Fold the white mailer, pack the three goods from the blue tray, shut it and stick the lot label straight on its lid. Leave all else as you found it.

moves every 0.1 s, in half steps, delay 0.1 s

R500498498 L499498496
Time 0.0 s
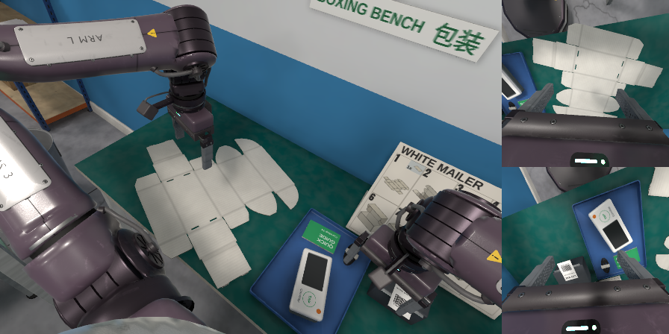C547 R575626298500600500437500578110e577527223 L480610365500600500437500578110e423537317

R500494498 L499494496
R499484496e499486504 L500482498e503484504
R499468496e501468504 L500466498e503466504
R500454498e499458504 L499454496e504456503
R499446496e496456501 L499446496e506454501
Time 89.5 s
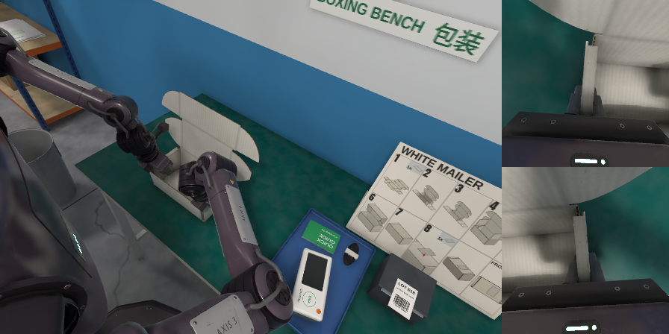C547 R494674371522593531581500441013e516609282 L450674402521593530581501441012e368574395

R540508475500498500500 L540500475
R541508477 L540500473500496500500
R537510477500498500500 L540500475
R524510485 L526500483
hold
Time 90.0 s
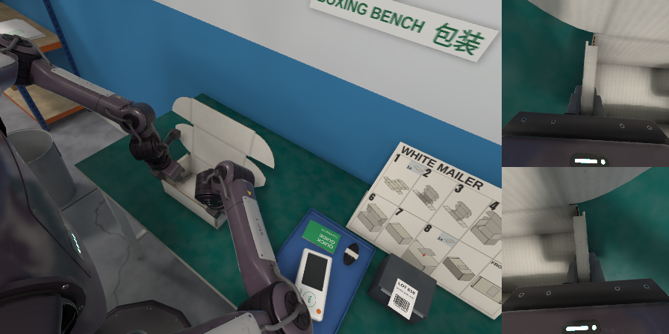C547 R504674365522593531581500442013e523608275 L460674396521593531582501442012e378580398

hold
R503510496500500498500
hold
hold
R503508496500500500527 L505498495500498498528
hold
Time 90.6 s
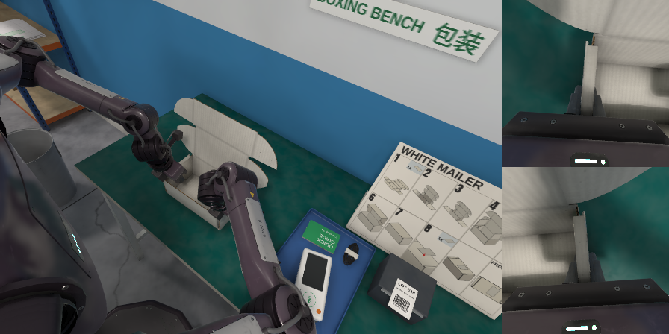C547 R505674365522593530582500442013e523608274 L461674395521593531582501442012e379581398

hold
hold
hold
R503508496
hold
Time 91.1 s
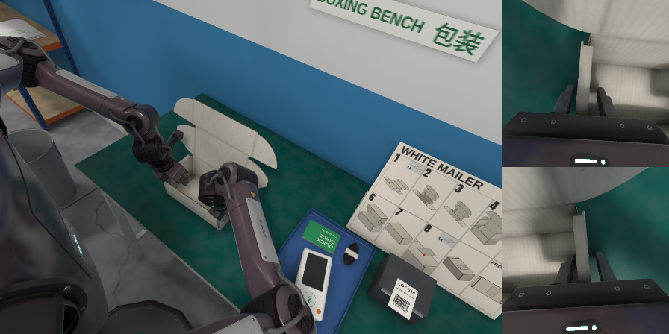C547 R505674365521593530582500442037e523608274 L462674395521593531582500443040e379581398

hold
R501502496 L498494498
R496470485502500498500 L492460487
R487436476 L485424476
R485418474e526460520 L481416475
R485420476e557398540 L478424481e493470505
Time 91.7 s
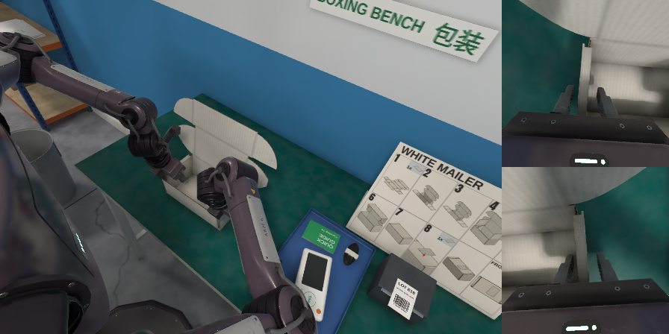C547 R504668362522593530582500442040e523608274 L460666392522593531582500443040e377578398

R500430468499500504500e568382521 L475436507494502501500
R516438456497498510500e561408484 L467450536486504498500
R530448443498496516500e558426447 L460460557482504496500
R541456437497496522500e559428419 L456466571480504495500
R550462432497496524500e551426408 L455470579479506493500
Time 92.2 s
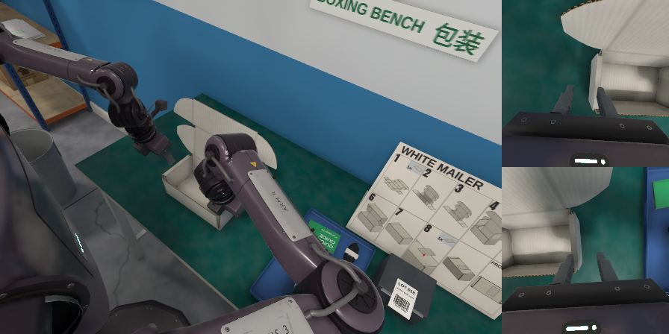C547 R506650353516594531582505443040e539584273 L452650398524594523581494441040e364567394

R552464432499494524500e540424400 L455470581479506493500
R551462434498494526500e526440399 L455470581478504495500
R551462436498494526500e513462401 L457472579480504495500
R537472452500496518500e503486432 L468480556484504496500
R515486478499498508500e500498474 L487490522
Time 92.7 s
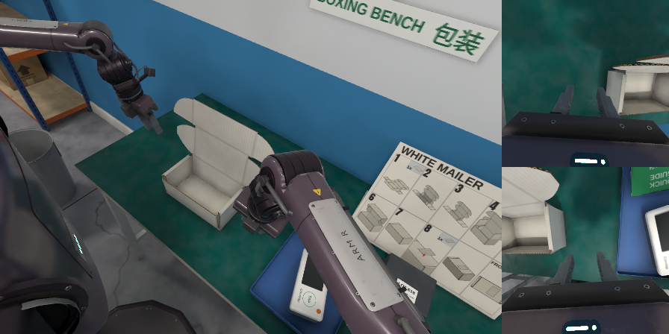C547 R520640335493595529582523447040e549567246 L439642420530595502577477440040e353561388

Re500498498
hold
hold
R501498496
hold
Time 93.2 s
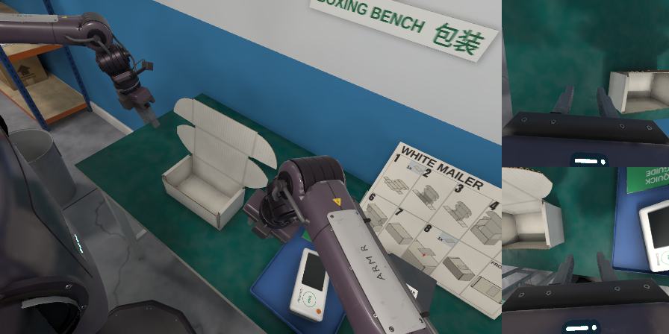C547 R522639333489595529581525448040e549567242 L437641424530595499576475441040e353560388

R501500496
R501500496 L498498498
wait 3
L504498497 B500500501
L511498495500502500500 B500500505
L519498496500504500500 B501500510
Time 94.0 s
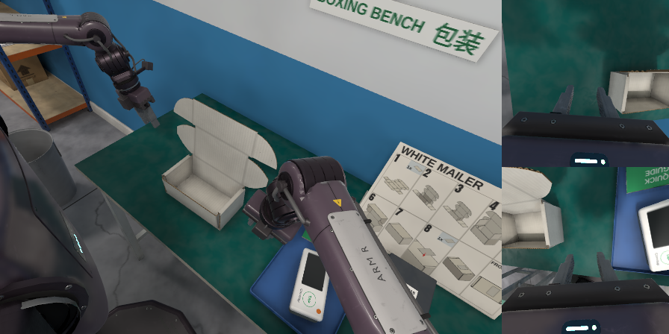C547 R522639332489595529581525448040e549567242 L438641424530595499576475441040e353560388

L525498495500504500500 B501499514
L531498494500506500500 B501499516
L533498492502508500500 B501499518
L536498491502508500500 B501499519
L533498492500506500500 B501499519
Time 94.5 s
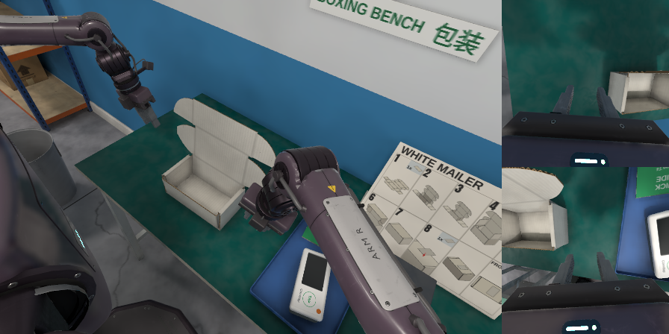C547 R519639338488595528584525452040e551567249 L438641424530595499576475441040e353563388

L529498494500506500500 B501500517
L523498495500506500500 B501500514
L517498494 B500500509
L509498495 B500500505
hold
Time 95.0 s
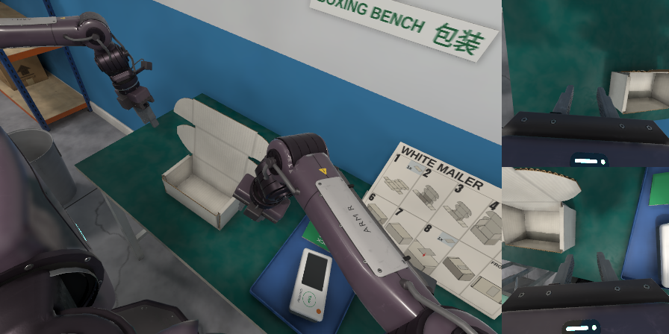C547 R516639343486595527587525457040e553567256 L437641424530595499577475441040e352565387

hold
hold
hold
L500498498
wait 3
R500498498e500504502 Le504506503
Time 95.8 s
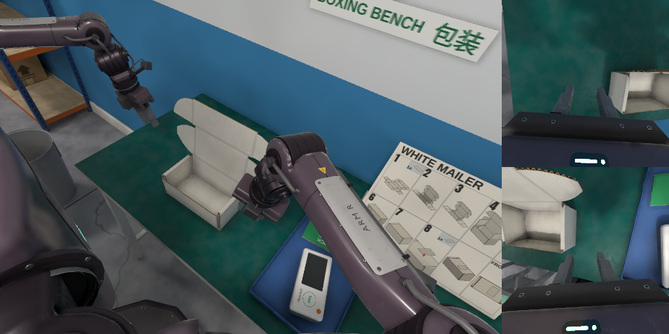C547 R516639343486595527587525457040e553567257 L437641424530595499577475441040e352565388

R500496498e500510502 L501496496e504514503
Re502514502 Le504522503
Re501518504 Le504528503
R501498496e501520504 Le504530503
Re501518504 L500498498e506526503
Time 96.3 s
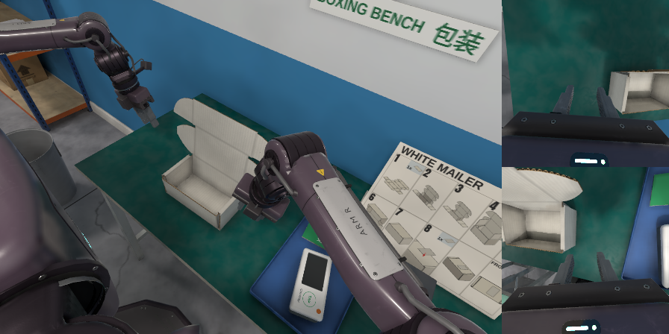C547 R516639343486595527587525457040e553570257 L437641424530595499577475441040e352569387

R500500498e499514504 Le505524505
Re500512502
hold
hold
hold
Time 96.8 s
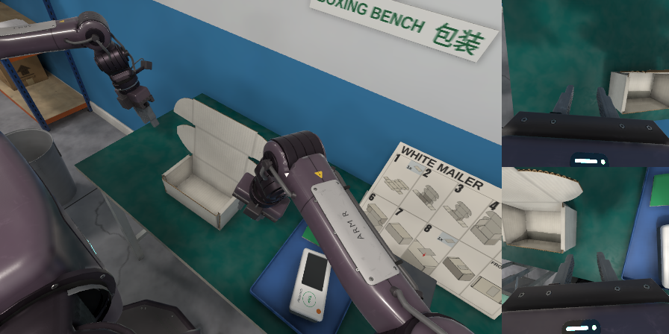C547 R516639344486595527587525457040e553573257 L437641424530595499577475441040e352573388

hold
R527494463495498495540e503472476
R554490429489494492540e501444450
R565492420487492492540e497440447 Le505504505
R567500424485492492540e493446459
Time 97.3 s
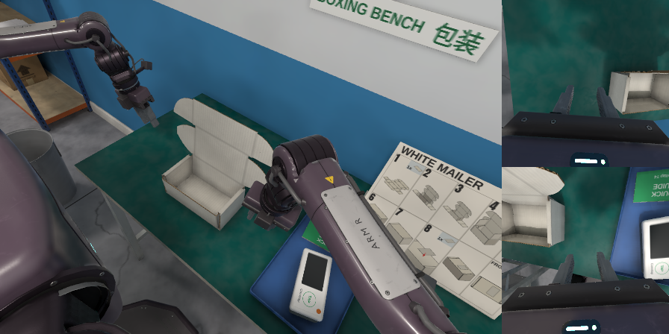C547 R522638336488597523588521458040e554567251 L437641424530595499577475441040e352572388

R572508431483494490540e492456469
R576516442485494490540e493464477 L500498500
R580530448485494492500e495480489
R581536452485494492500
R580540458487494492500
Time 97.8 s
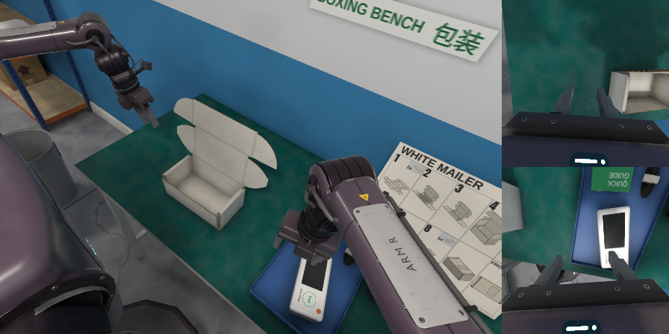C547 R544643318496600507592506462087e552557241 L437641424530595499577475441040e352573388

R573538466489494492500
R545524478493496495500
hold
hold
hold
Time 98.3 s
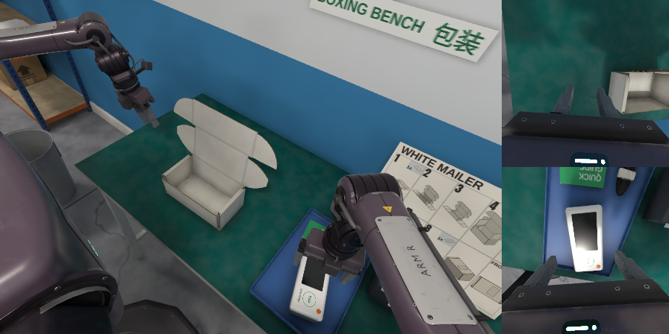C547 R557649312500600500594500466101e552558242 L437641424530595499577475441040e352574388

hold
hold
R500500500
R498500502
hold
hold
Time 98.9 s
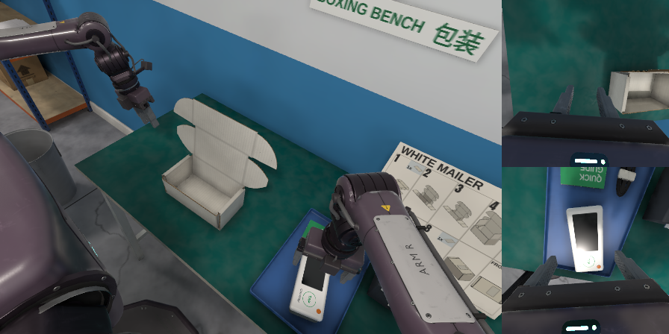C547 R557649313500600500594500466101e552558242 L437641424530595499577475441040e352574388

hold
R502536500
R506574501500502500500
R508580499
R508566501e505520525
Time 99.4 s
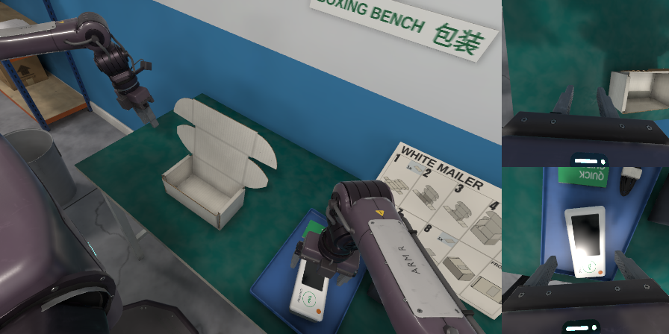C547 R557655313500600500594500465101e553561245 L437641424530595499577475441040e352574388

R502552498e503514521 Le505502505
R501540496
R499530496
R500520500
R500512498
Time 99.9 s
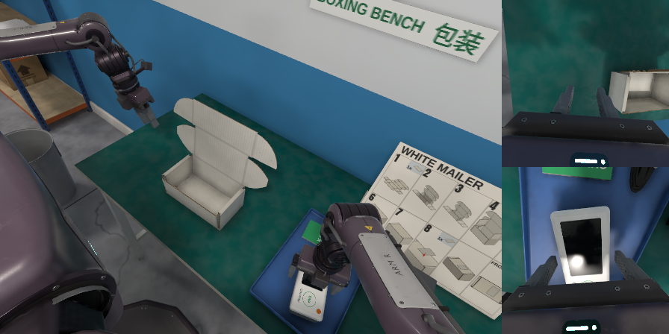C547 R558671313500600500594500465101e553566249 L437641424530595499577475441040e352574387

hold
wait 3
R498500498500500500493
hold
hold
R500498500500500500504
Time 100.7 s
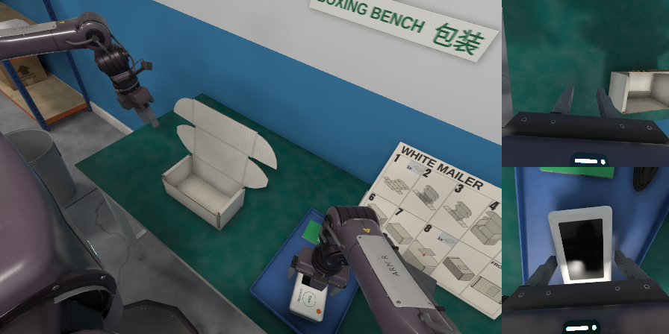C547 R558673313500600500594500465101e553567249 L437641424530595499577475441040e352574387

hold
R500498498500500500493
hold
hold
hold
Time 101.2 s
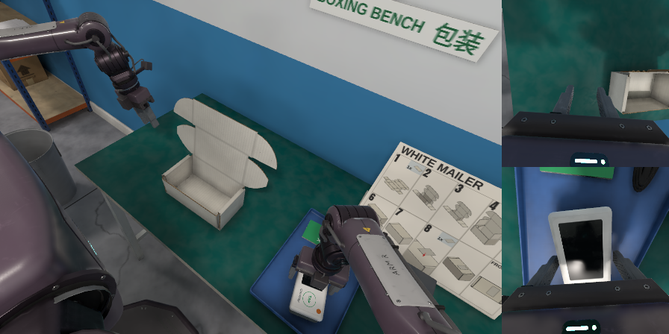C547 R559673314500600500594500465095e553567249 L437641424530595499577475441040e352574387

hold
R498500498500500500493
hold
R498498498500500500493
hold
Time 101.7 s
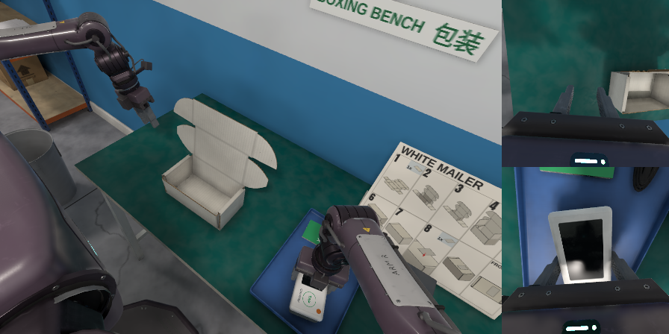C547 R558673313500600500594500465079e553567249 L437641424530595499577475441040e352574387

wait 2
R500498498500500500493
R500494498500500500504
R500470498
R501440496
R501414496
R499408496
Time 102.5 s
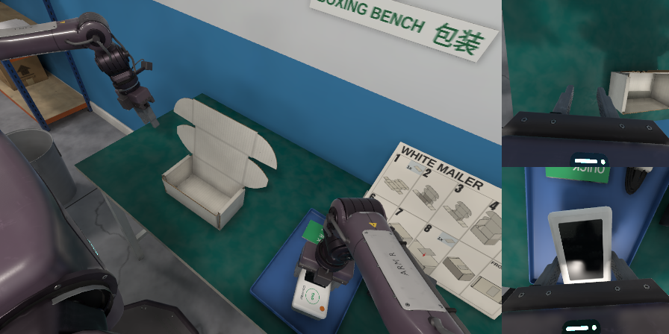C547 R559665313500600500594500465079e553564247 L437641424530595499577475441040e352574387

R498440498
R500480498500500500500
hold
hold
hold
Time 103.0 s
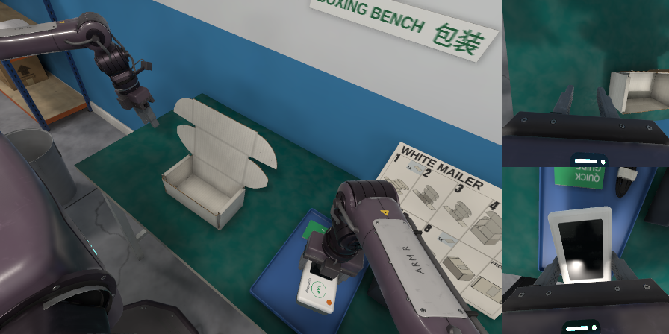C547 R559655313500600500594500465079e553560244 L437641424530595499577475441040e352574388

hold
hold
hold
R492458503
R481424509500494500500e493456507
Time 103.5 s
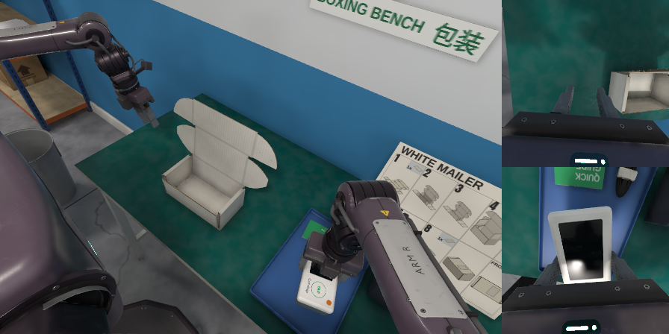C547 R559654313500600500594500465079e553560244 L437641424530595499577475441040e352574387

R458438527500468498500e492448527
R434472540500440500500e495466550
R419496548500426500500e498482562
R414506553500422500500e497488570
R410510552500422500500e492488578
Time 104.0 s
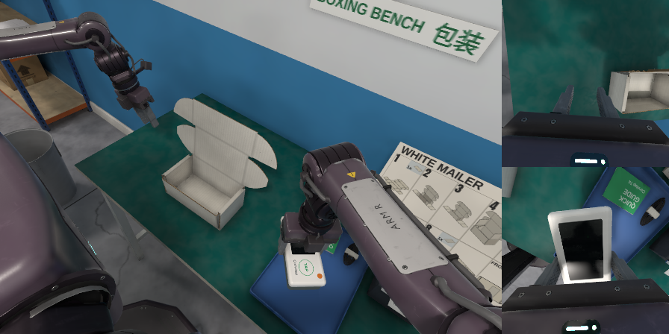C547 R543644323500600500599500511079e551551251 L437641424530595499577475441040e352574387

R406508552500422500500e487488579
R406508550500420500500e481490584
R410508552500424502500e474492587
R414508557500442502500e468496590
R417506561502464500500e464500586
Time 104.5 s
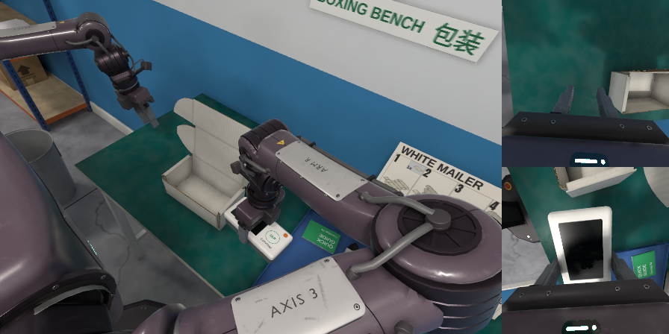C547 R518647338500600499567500574079e546548274 L437641424530595499577475441040e352574387

R418500566502482500500
R420496568
R422494570
R424496570
R430500571
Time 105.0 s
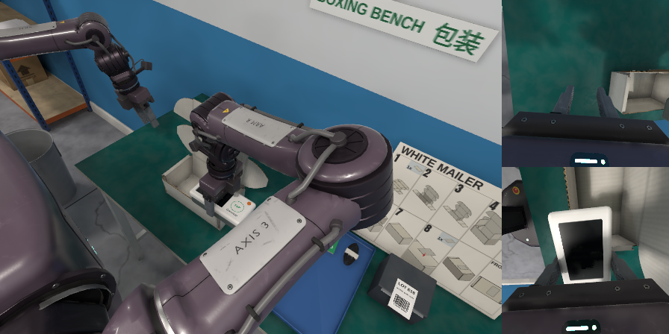C547 R496648357500600499557500582079e534550297 L437641424530595499577475441040e352574387

R438504572
R453514580
R469522583
R485516550
hold
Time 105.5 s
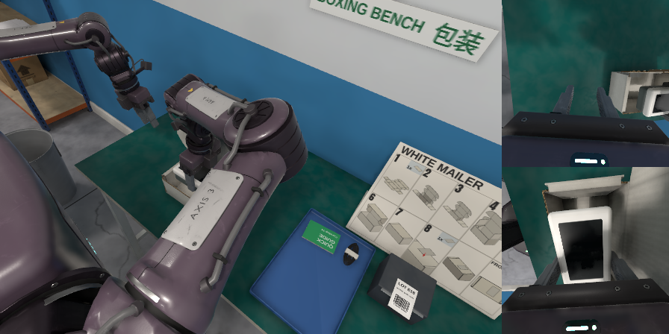C547 R482652379500600499557501582079e514555315 L437641424530595499577475441040e352574388

R503496496
hold
hold
hold
hold
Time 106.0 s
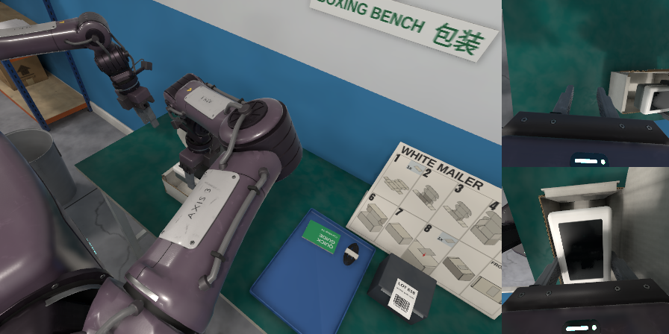C547 R482652380500600500557500582079e512556316 L437641424530595499577475441040e352574388

R501498494
hold
hold
R501496496
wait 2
R502524500
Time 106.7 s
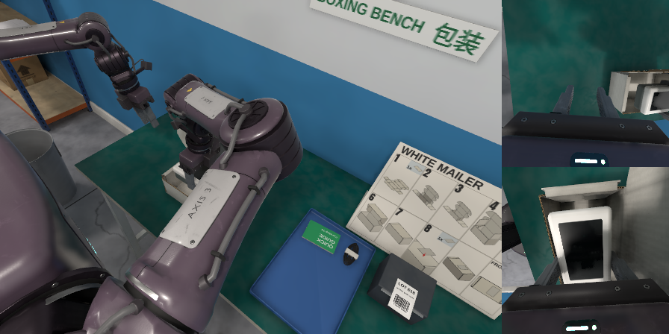C547 R482652379500600500557500582079e512556316 L437641424530595499577475441040e352574388

R502552502
R502560502
R504554501
R502544498
R501534496
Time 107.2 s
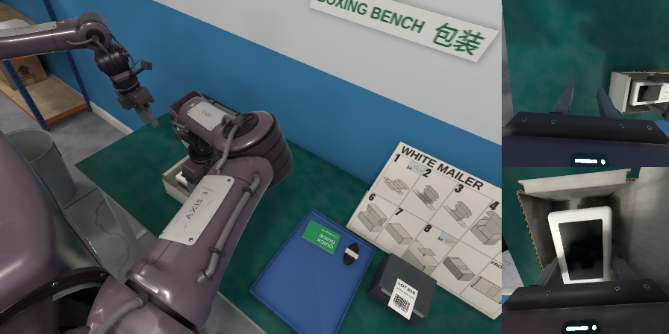C547 R482663380500600500557500582079e510564318 L437641424530595499577475441040e352574388

R501528496
R499524496
R501512496
R501500496
hold
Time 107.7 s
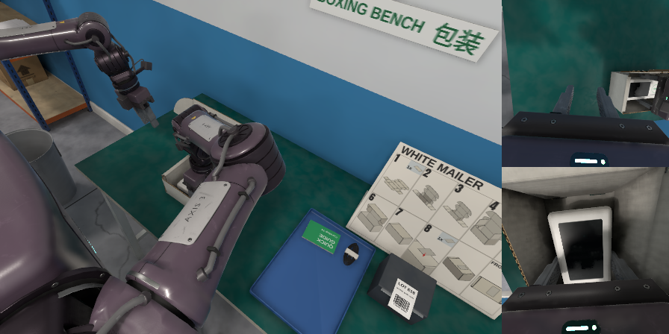C547 R482673380500600500557500582079e509569319 L437641424530595499577475441040e352574388

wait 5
R501496496
hold
hold
R501498496500500500514
R501498496500500500509
hold
hold
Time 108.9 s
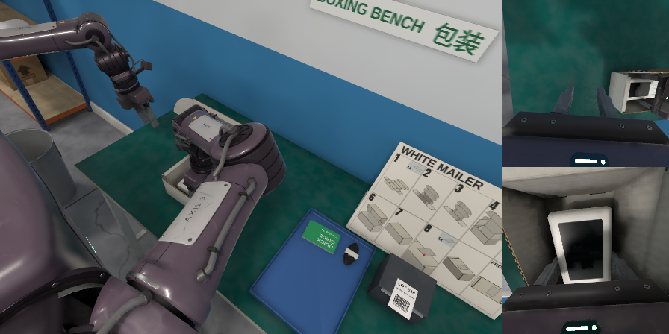C547 R483673380500600500557500582079e509569319 L437641424530595499577475441040e352574388

hold
R500498498
R500492498
R501464496
R501434492
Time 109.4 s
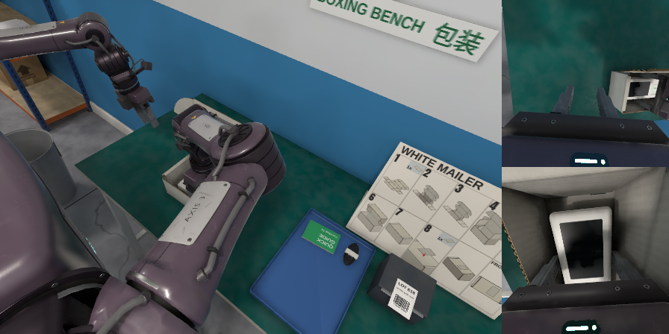C547 R483672380500600500557500582088e509568319 L437641424530595499577475441040e352574388

R503422480
R503424464
R505426448
R506430442
R503456460
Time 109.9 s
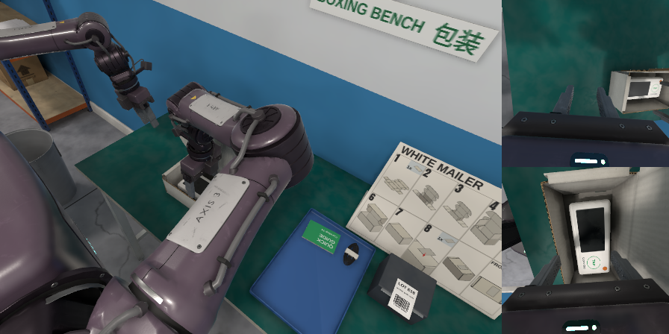C547 R483653374500600500557500582088e518555313 L437641424530595499577475441040e352574388

R500484484
hold
hold
hold
hold
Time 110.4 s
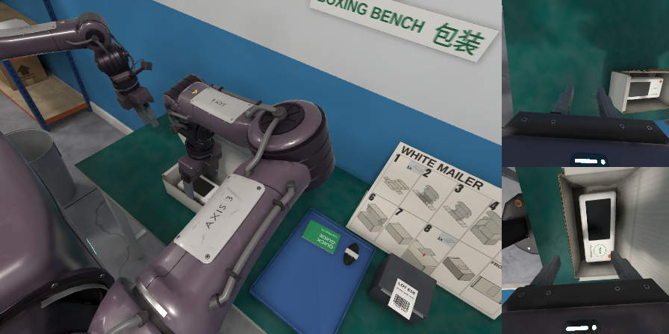C547 R484647369500600500557500582088e521552310 L437641424530595499577475441040e352574388

R501500494
hold
hold
hold
R531496466500500500503
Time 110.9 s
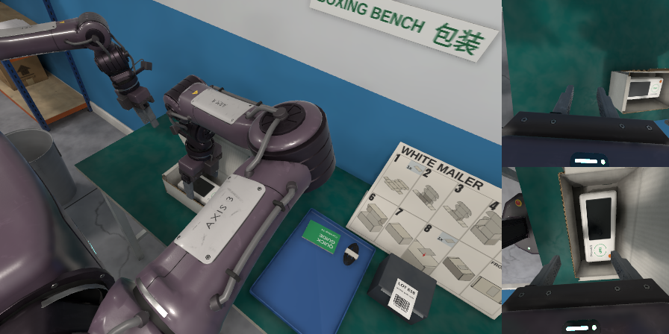C547 R484647369500600500557500582088e521552310 L437641424530595499577475441040e352574388

R561492436
R575490423e564480432
R573492425
R570492429
R574490433
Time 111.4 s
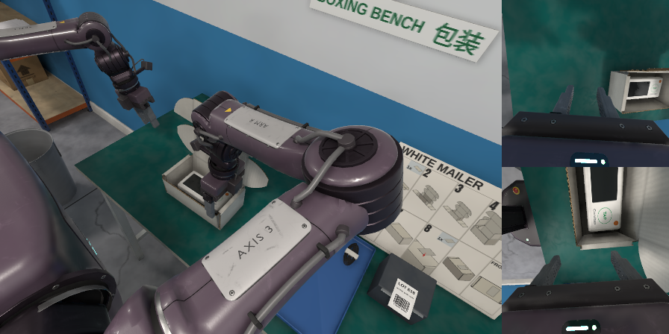C547 R501646352500600500557500582088e535548296 L437641423530595499577475441040e352574388

R582488448500498500500
R592488464
R599490481500496500500
R602492494
R601500500498498500500
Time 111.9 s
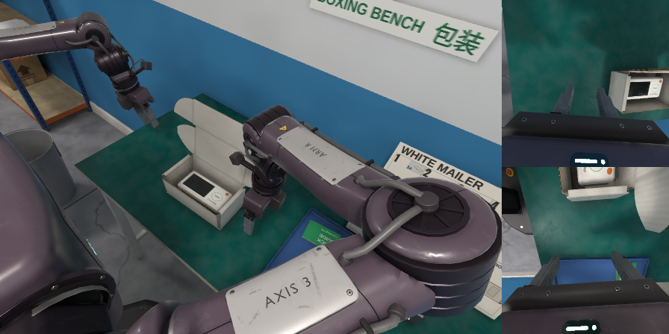C547 R525643343500600501555500583091e545546277 L437641424530595499577475441040e352574387

R600506505500496498500
R598512509500496498500
R598518509
R595526513500498500500e494516529
R595530517500496500500
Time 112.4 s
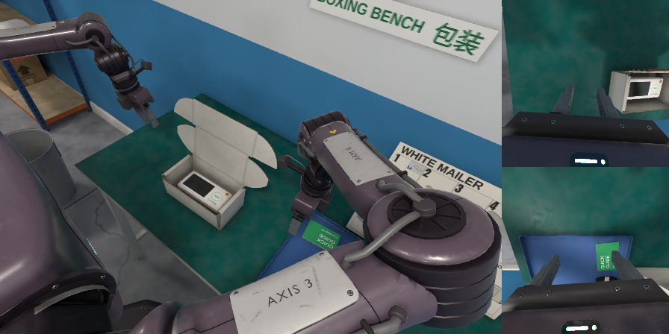C547 R553647346500600500553500585091e546548276 L437641424530595499577475441040e352574387

R594532519
R587532516502498498500
R553520509
hold
R499498496
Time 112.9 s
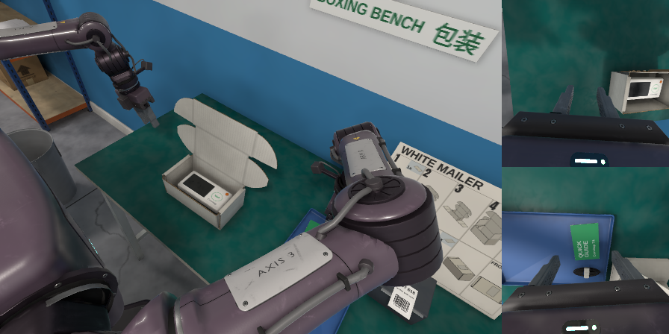C547 R573654350500600500551500586091e543555286 L437641424530595499577475441040e352573387

hold
hold
hold
R500502498
hold
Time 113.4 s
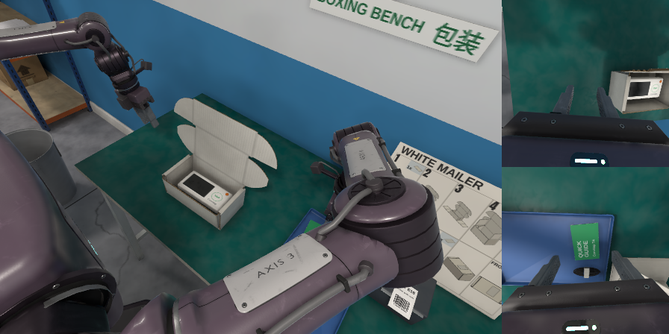C547 R573654350500600500551500586091e543555285 L437641424530595499577475441040e352573387

R498500498
hold
hold
hold
R499542492
R498582488
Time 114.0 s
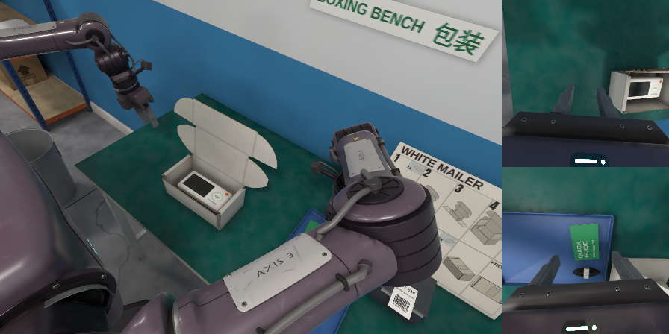C547 R573654350500600500551500586091e543556286 L437641424530595499577475441040e352573387

R498584488
R497564492
R497546494
R497532496
R498526498
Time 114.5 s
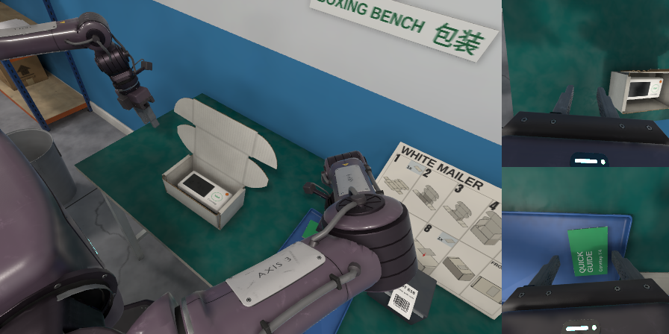C547 R572673348500600500551500586091e544566288 L437641424530595499577475441040e352573387

R499524496
R501514496
hold
hold
hold
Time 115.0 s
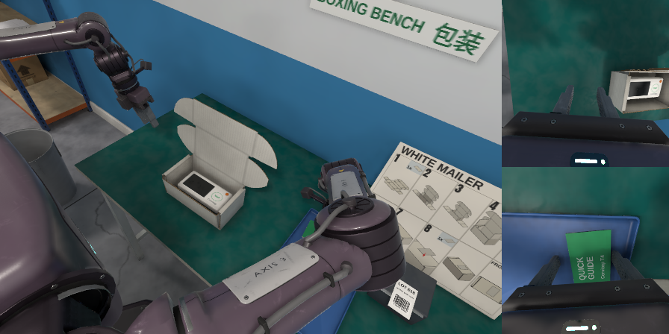C547 R572678348500600500551500586091e543569289 L437641424530595499577475441040e352573387

R501504496500500500497
hold
hold
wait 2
R501504496500500500497
hold
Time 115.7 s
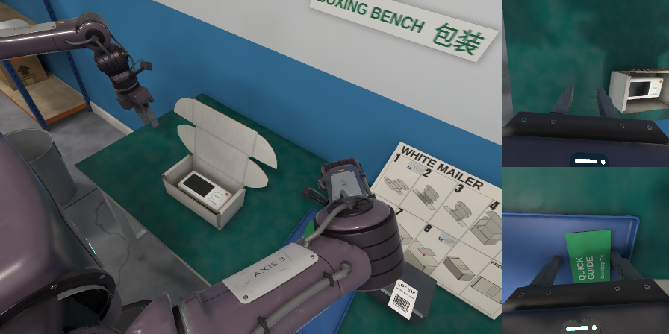C547 R572678348500600500551500586085e543570289 L437641424530595499577475441040e352574388

R501504496500500500497
hold
R499504496500500500497
hold
R499504496500500500497
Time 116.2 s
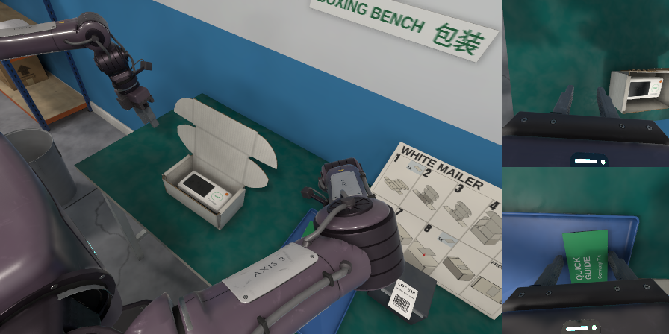C547 R572678349500600500551500586079e543570289 L437641424530595499577475441040e352574388

hold
R499504496500500500497
hold
R499504496500500500497
hold
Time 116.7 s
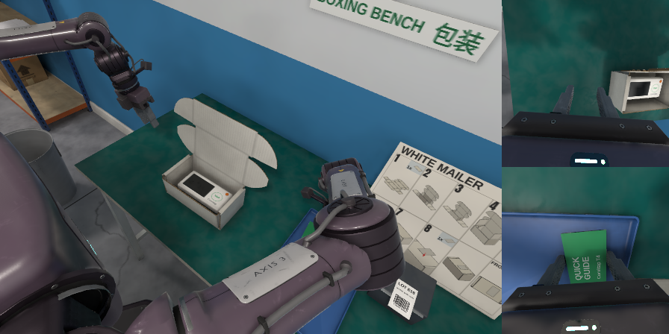C547 R572678349500600500551500586070e543570289 L437641424530595499577475441040e352574387

R499504496500500500497
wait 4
R501476496
R499444496
R498412498
R494404497
